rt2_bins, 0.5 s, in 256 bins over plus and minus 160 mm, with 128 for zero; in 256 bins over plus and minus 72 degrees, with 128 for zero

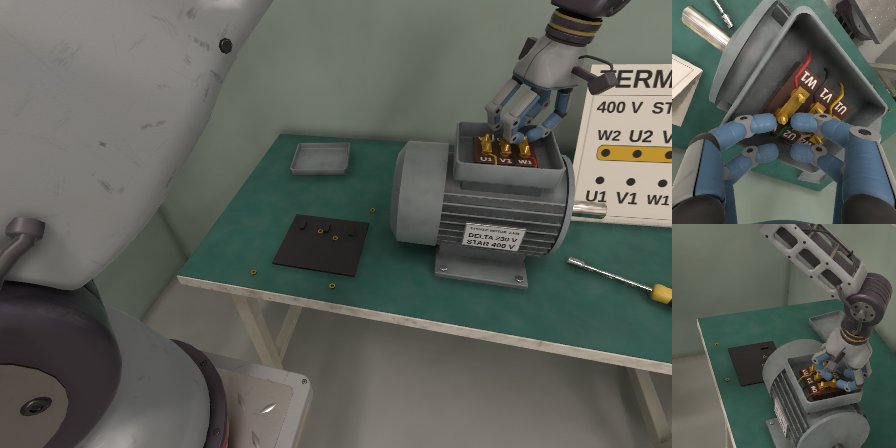R 798 -342 226, -2 19 -98, -63 76 16, 14, tips 18 -15 131, 18 15 131, -18 14 130, -18 -14 131. Base. Camera 225 -214 535, 70 23 -68, 25 -96 -7

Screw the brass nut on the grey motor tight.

0 129 127 128 128 128 128 249 128 132 128 128 123 128 128 124 128 128 132 128 128 128 128
